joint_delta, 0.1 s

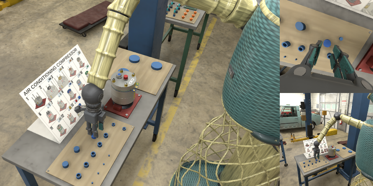R joints 109 0 33 90 122 37 85, 735 60 64, 0 1 -100, -36 -93 -1, 36. Torso joints 830. Camera 567 762 991, -2 -72 -69, -100 -4 7

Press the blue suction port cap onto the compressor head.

R498497497498496492505500
